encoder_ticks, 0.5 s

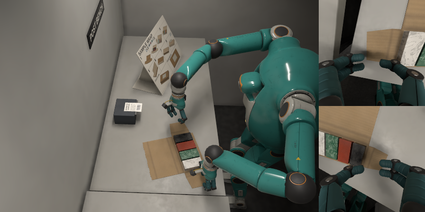R joints 91 8 -66 59 -99 87 -67, 471 134 102, -2 11 -99, 70 -71 -10, 31, tips 0 -25 130, 12 23 130, -12 23 130. L joints 20 96 -34 122 -95 65 -29, 307 402 34, 3 -6 -100, 41 -91 7, 30, tips 0 24 129, 12 -23 130, -12 -23 130. Torso joints 485. Base. Camera 421 989 1141, 11 -66 -74, -99 -17 1
3080,2139,1302,2723,926,3037,1289,31,0,-25,130,12,23,130,-12,23,130,2279,3135,1659,3441,966,2787,1716,30,0,24,129,12,-23,130,-12,-23,130,485,0,0,2048

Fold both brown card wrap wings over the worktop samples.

2987,2208,1255,2845,881,3018,1532,30,0,-24,130,12,23,131,-12,23,130,2280,3135,1658,3441,966,2787,1716,30,0,25,129,12,-23,130,-12,-23,130,485,0,0,2048
